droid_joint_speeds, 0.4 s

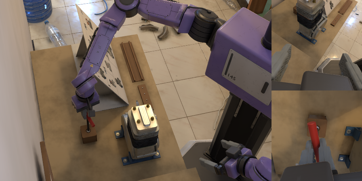R joints 109 70 47 92 74 76 -75, 486 -447 167, 0 -1 -100, -95 32 0, 13. L joints 107 65 70 124 -27 -53 -47, 395 63 365, -10 -80 -59, -99 13 0, 94. Torso joints 822. Base. Camera 1100 268 1592, -47 -37 -80, -66 75 5

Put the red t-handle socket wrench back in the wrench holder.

[-0.01, -0.01, 0.00, -0.02, 0.02, 0.00, -0.01, 0.70, 0.00, 0.00, 0.00, 0.00, 0.00, 0.00, 0.00, 0.00, 0.000, 0.000, 0.000, 0.000]
